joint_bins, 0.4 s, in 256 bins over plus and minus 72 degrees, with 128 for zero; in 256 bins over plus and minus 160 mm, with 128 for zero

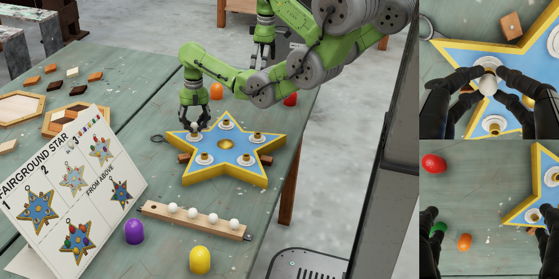R joints 17 -41 71 88 108 162 0, 360 -285 228, 0 0 -100, 0 100 0, 126, tips 18 -74 147, 18 74 147, -18 74 147, -18 -74 147. L joints -28 21 16 57 142 115 -163, 520 -34 90, 0 0 -100, -88 -47 0, 13, tips 19 16 146, 18 -14 146, -18 -13 146, -18 14 146. Torso joints 840. Base. Camera 29 1187 941, 28 -77 -57, -94 -34 0

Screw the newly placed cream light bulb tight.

128 128 128 128 128 128 128 255 128 128 128 128 128 128 128 128 128 128 128 128 128 128 128 128 128 128 129 50 128 128 128 128 128 128 128 127 128 128 128 128 128 128 128 128
